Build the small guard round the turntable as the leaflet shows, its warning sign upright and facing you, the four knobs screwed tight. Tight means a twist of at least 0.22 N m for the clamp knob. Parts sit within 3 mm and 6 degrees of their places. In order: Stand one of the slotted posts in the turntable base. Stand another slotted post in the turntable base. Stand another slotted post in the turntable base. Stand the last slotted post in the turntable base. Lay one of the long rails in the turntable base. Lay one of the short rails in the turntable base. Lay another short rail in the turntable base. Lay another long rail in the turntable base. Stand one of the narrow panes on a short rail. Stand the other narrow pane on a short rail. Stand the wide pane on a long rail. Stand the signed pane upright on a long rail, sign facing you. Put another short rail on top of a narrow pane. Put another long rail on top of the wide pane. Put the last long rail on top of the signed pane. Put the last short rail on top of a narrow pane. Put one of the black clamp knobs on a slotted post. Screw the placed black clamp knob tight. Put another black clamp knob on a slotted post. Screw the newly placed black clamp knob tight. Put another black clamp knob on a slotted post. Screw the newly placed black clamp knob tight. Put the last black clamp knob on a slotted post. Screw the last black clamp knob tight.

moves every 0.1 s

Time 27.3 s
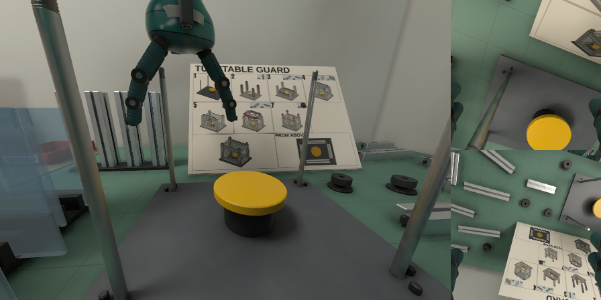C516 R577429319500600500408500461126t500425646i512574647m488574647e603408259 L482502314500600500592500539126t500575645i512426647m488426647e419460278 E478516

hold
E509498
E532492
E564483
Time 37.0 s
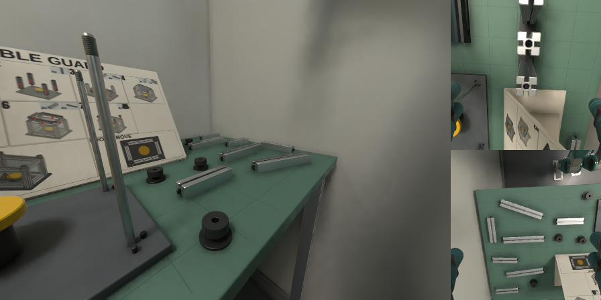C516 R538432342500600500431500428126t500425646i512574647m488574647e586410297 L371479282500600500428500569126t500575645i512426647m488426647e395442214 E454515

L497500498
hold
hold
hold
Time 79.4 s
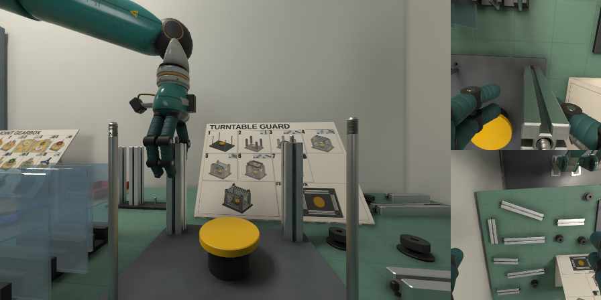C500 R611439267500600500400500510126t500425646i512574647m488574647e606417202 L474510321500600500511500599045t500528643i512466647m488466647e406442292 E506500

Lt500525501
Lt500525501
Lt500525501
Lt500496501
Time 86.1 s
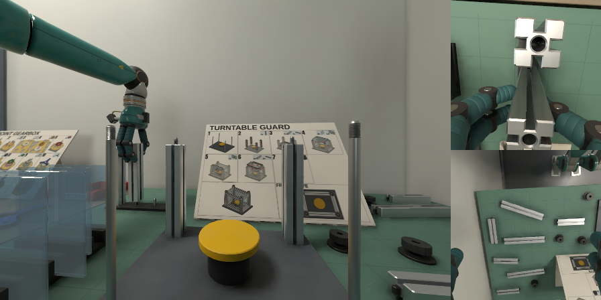C500 R608440269500600500401500510126t500425646i512574647m488574647e602418204 L428508365500600500510500600017t500517644i512483646m488483646e400453296 E506500

L501472500
L502466498
L504461495
L507459491
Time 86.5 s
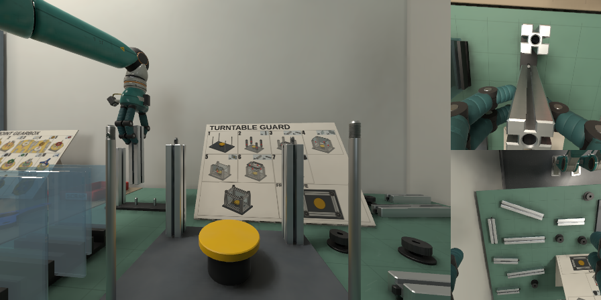C500 R608440269500600500401500510126t500425646i512574647m488574647e602418204 L429494365500600500510500600017t500517644i512483646m488483645e403447296 E506500

L512460486
L515461484
L515462483
L516464482500500500500
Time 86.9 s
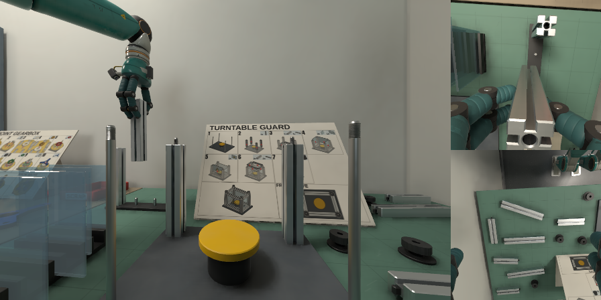C500 R613436268500600500400500510126t500425646i512574647m488574647e608413203 L439472357500600500509500600017t500517644i512483646m488483645e410435291 E506500

L516465480e506481490
L518467479
L521472478500500500500
L525479477
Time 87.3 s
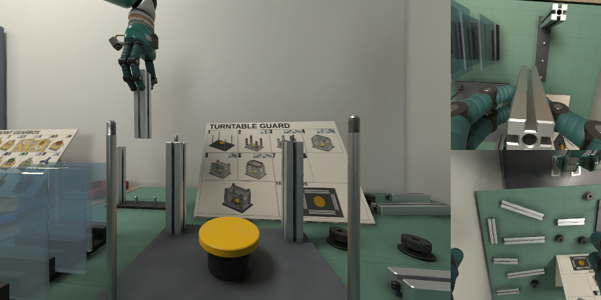C499 R613435267500600500400500510126t500425646i512574647m488574647e608413202 L447457346500600501509499600017t500517644i512483646m488483645e412427286 E506500

L529490475500500500500
L532495473
L533498472
L534499471
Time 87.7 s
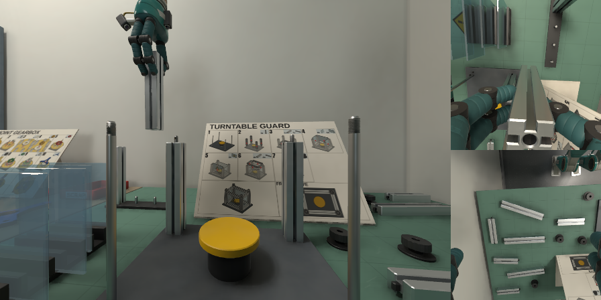C499 R613435267500600500400500510126t500425646i512574647m488574647e608413202 L459454336500600501509499600017t500517644i512483646m488483645e413424284 E506500

L534499472
L534499472e509490497
L535500472e512490497
L536500472e515491498
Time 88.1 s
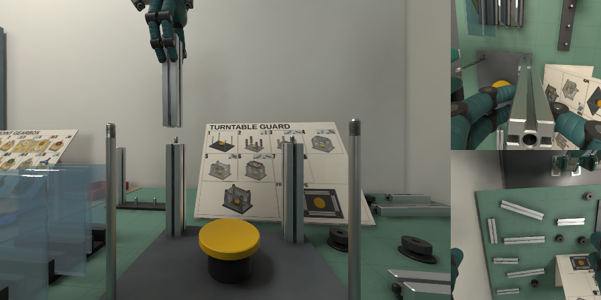C500 R608440269500600500401500510126t500425646i512574647m488574647e602418204 L469459326500600501510499600017t500517644i512483646m488483645e412425286 E506500

L535501472e516493499
L535498471e518490498
L535499471e520490498
L536499471
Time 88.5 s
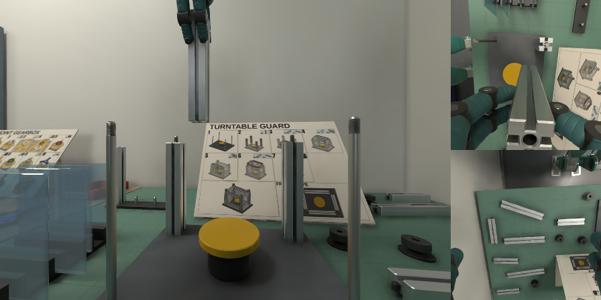C499 R613435267500600500400500510126t500425646i512574647m488574647e608413202 L492454309500600501509499600017t500517644i512483646m488483645e425416282 E506500

L536499472
L535498472
L534498473
L534499473
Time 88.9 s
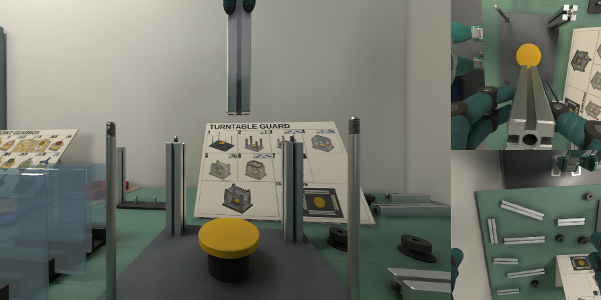C499 R613435267500600500400500510126t500425646i512574647m488574647e608413202 L507454297500600501509499600017t500517644i512483646m488483645e436412281 E506500

L533500472
L532499472
L530499474
L525500478e522494490
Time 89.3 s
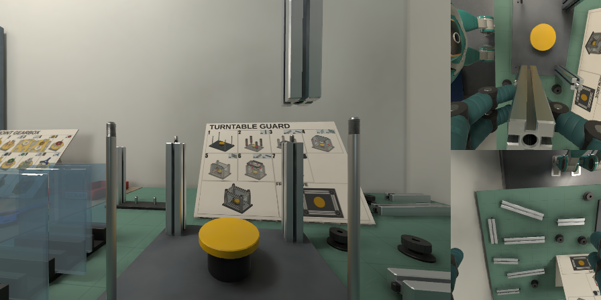C499 R613435267500600500400500510126t500425646i512574647m488574647e608413202 L521454285500600501509499600016t500517644i512483646m488483645e448410278 E506500

L519501483e517496493
L514504489e513503500
L508507495e507507506
L503509499e502507508
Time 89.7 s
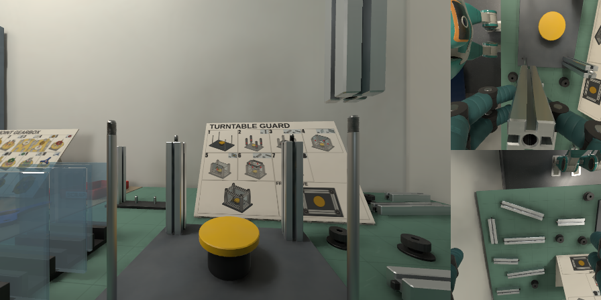C499 R613435267500600500400500510126t500425646i512574647m488574647e608413202 L528455280500600501509499600016t500517644i512483646m488483645e454410278 E506500

L500504500
hold
hold
L500500500
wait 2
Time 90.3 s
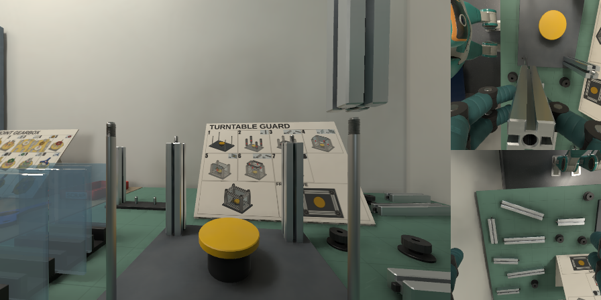C499 R613435267500600500400500510126t500425646i512574647m488574647e608413202 L528457280500600501509499600016t500517644i512483646m488483645e454411278 E506500

hold
L499500500499500500500
L498501500
L499502500499499500500
L500503499
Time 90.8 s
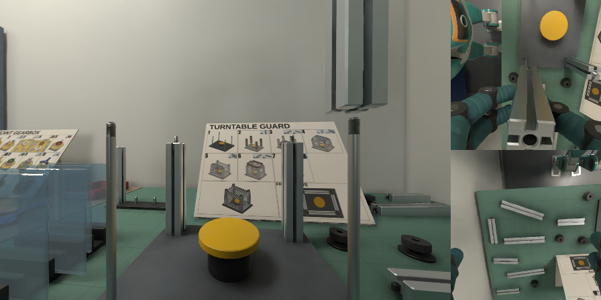C499 R613435267500600500400500510126t500425646i512574647m488574647e608413202 L527458280500600499509501600016t500517644i512483646m488483645e454411279 E506500

L500504499499500500500
L499505500
L499505501
L500505500
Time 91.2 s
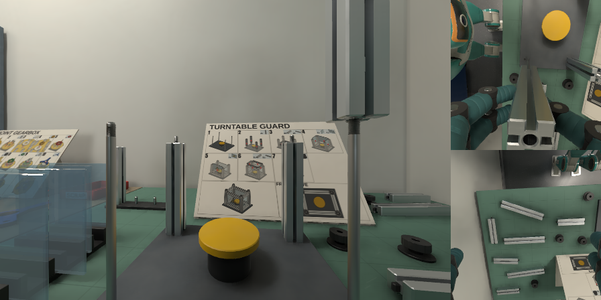C499 R613435267500600500400500510126t500425646i512574647m488574647e608413202 L527460280500600499509501600016t500517644i512483646m488483645e453412280 E506500

L501505500
L500505500
L500505500
L500505500
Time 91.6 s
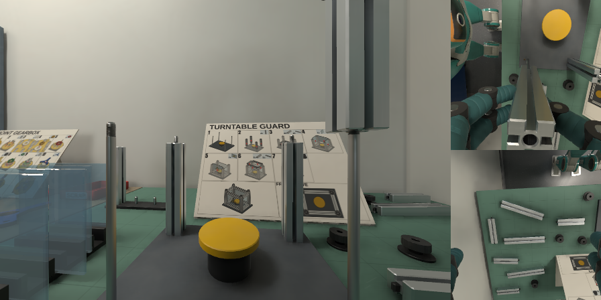C499 R613435267500600500400500510126t500425646i512574647m488574647e608413202 L527462280500600499509501600016t500517644i512483646m488483645e453413281 E506500

L500506499
L500506499
L500505500t500478490m500518493
L500505500
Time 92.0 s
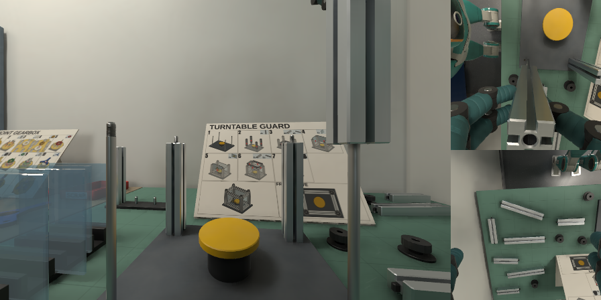C499 R613435267500600500400500510126t500425646i512574647m488574647e608413202 L527465279500600499509501600016t500517644i512483646m488483645e453413281 E506500

L499505500
L499505500
L500505500
L500505499
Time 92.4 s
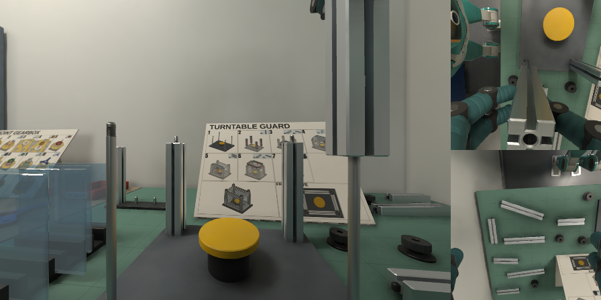C499 R613435267500600500400500510126t500425646i512574647m488574647e608413202 L527467279500600499509501600016t500517644i512483646m488483645e452414282 E506500

L500506499
L500506500
L500505500
L500505500
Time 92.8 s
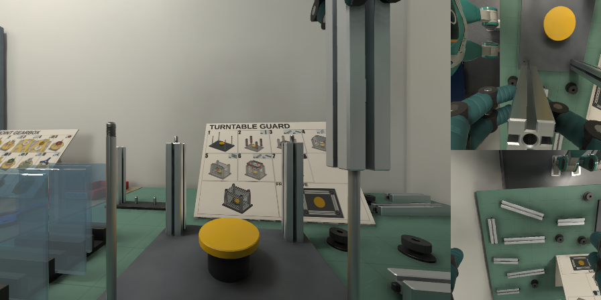C499 R613435267500600500400500510126t500425646i512574647m488574647e608413202 L527470279500600499509501600016t500517644i512483646m488483645e452415283 E506500

L500505500
L500505500
L500505500
L500505500
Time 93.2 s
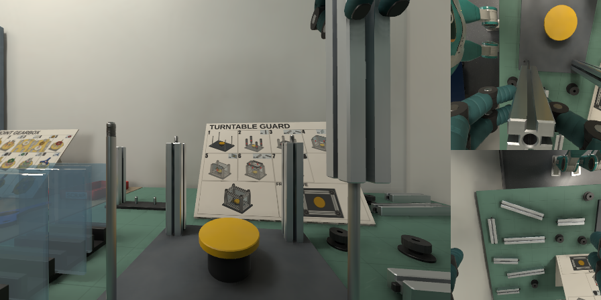C499 R613435267500600500400500510126t500425646i512574647m488574647e608413202 L527472279500600499509501600016t500517644i512483646m488483645e452416284 E506500

L500505500
L500506500
L500506500
L500505500
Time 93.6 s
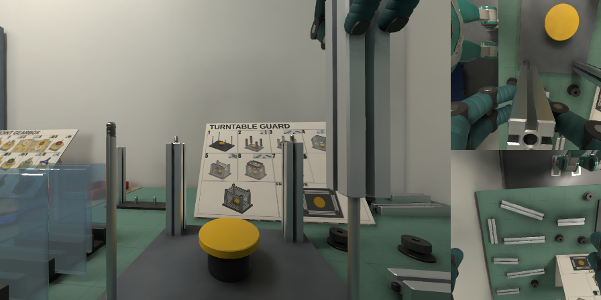C499 R613435267500600500400500510126t500425646i512574647m488574647e608413202 L527475279500600499509501600016t500517644i512483646m488483645e452417284 E506500

L500505500
L500506500
L500506500
L500505500
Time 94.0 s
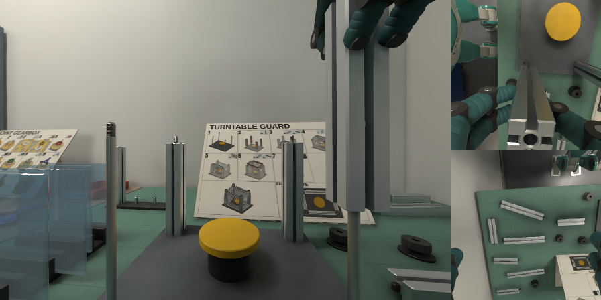C499 R613435267500600500400500510126t500425646i512574647m488574647e608413202 L527478280500600499509501600016t500517644i512483646m488483645e453417285 E506500

L500504500
L500504500
L500505500
L500506500
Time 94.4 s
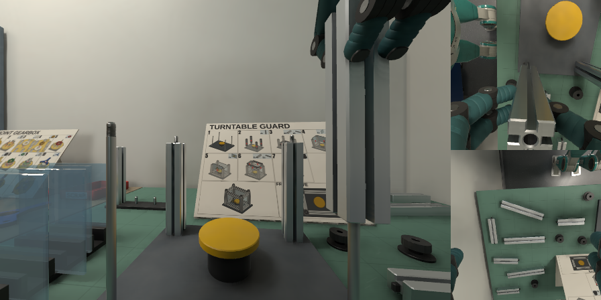C499 R613435267500600500400500510126t500425646i512574647m488574647e608413202 L527480280500600499509501600016t500517644i512483646m488483645e453418286 E506500

L500506500
L500505500
L500505500
L500505500
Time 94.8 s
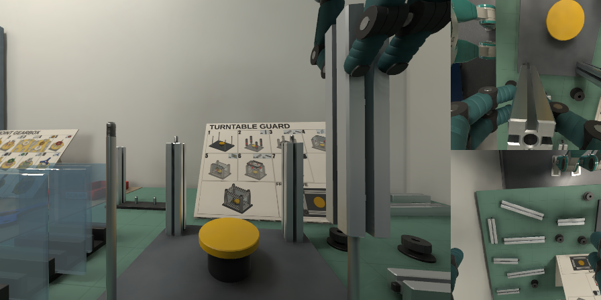C499 R613435267500600500400500510126t500425646i512574647m488574647e608413202 L527482280500600499509501600016t500517644i512483646m488483645e453419286 E506500

L499505501
L499505500
L500505500
L500505500
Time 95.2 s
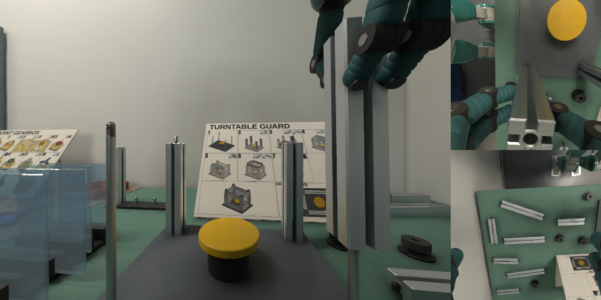C499 R613435267500600500400500510126t500425646i512574647m488574647e608413202 L527485280500600499509501600016t500517644i512483646m488483645e453420287 E506500

L500505500
L500505500
L500506500
L500506500
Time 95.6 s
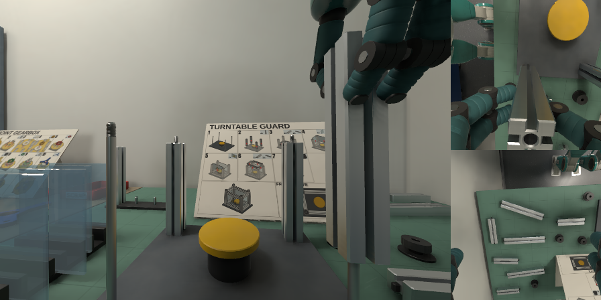C499 R613435267500600500400500510126t500425646i512574647m488574647e608413202 L527487280500600499509501600016t500517644i512483646m488483645e453421288 E506500

L500505500
L500505500
L500505500
L500505500
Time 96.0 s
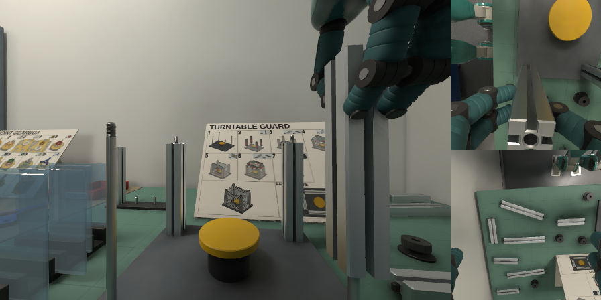C499 R613435267500600500400500510126t500425646i512574647m488574647e608413202 L527490280500600499509501600016t500517644i512483646m488483645e453422288 E506500

L500505500
L500506500
L500506500
L500505500
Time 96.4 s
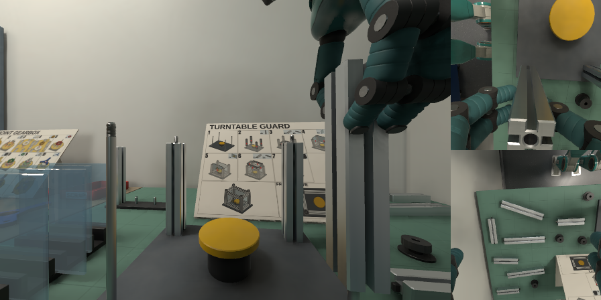C499 R613435267500600500400500510126t500425646i512574647m488574647e608413202 L527493280500600499509501600016t500517644i512483646m488483645e454423289 E506500

L500505500
L499505500
L499505500
L500505500
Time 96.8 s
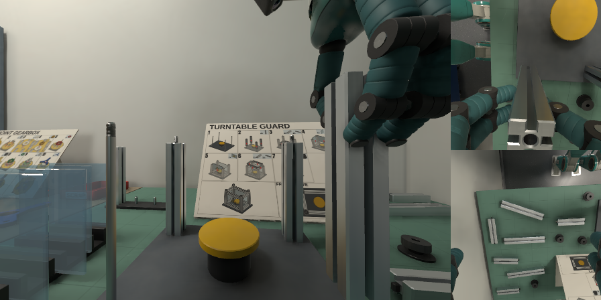C499 R613435267500600500400500510126t500425646i512574647m488574647e608413202 L527495280500600499509501600016t500517644i512483646m488483645e454423290 E506500

L500506500
L500505500
L500505500
L500505500e501499499
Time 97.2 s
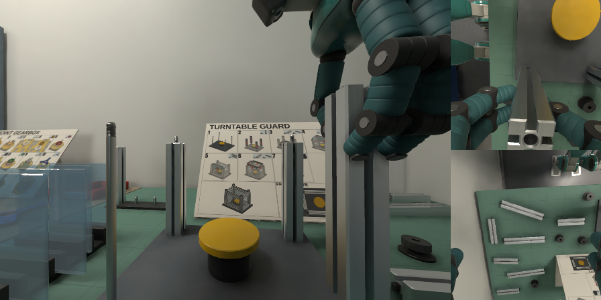C499 R613435267500600500400500510126t500425646i512574647m488574647e608413202 L527497280500600499509501600016t500517644i512483646m488483645e454424290 E506500

L499505500
L499505499
L499506500
L500506500
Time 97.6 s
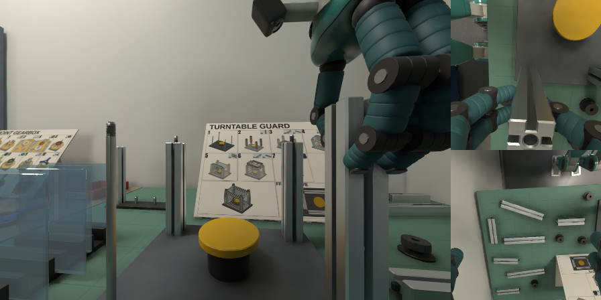C499 R613435267500600500400500510126t500425646i512574647m488574647e608413202 L527500280500600499509501600016t500517644i512483646m488483645e455425290 E506500

L500506500
L500505500
L500505500
L500505500
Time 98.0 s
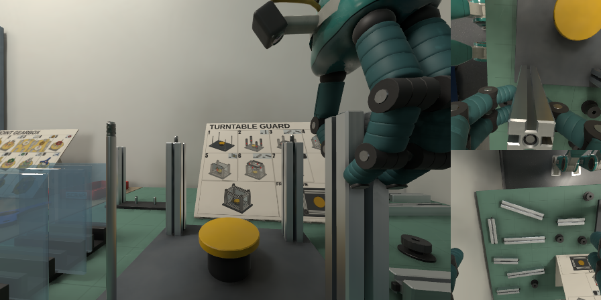C499 R613435267500600500400500510126t500425646i512574647m488574647e608413202 L527503280500600499509501600016t500517644i512483646m488483645e455426291 E506500

L500505500
L500505500
L500506500
L500506500
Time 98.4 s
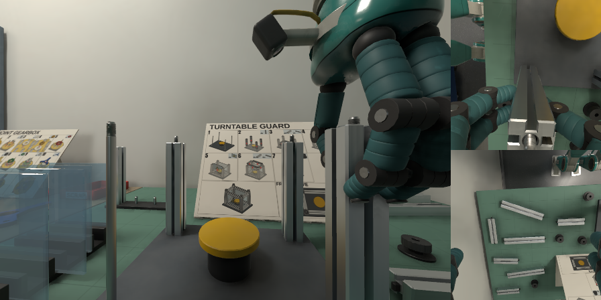C499 R613435267500600500400500510126t500425646i512574647m488574647e608413202 L527505280500600499509501600016t500517644i512483646m488483645e456427291 E506500

L500505500
L500503500
L500503500
hold
L500500500
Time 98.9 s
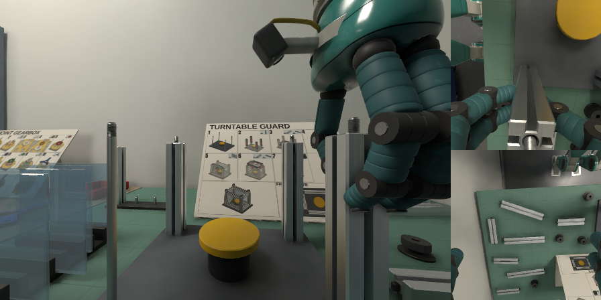C500 R611439267500600500400500510126t500425646i512574647m488574647e606417202 L526510280500600499509501600016t500517644i512483646m488483645e455431292 E506500

hold
L500500500
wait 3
Lt500484493i500514495m500514495
Lt500494498i500505498m500505498
Lt500501500i500499500m500499500
Lt500502500i500498500m500498500
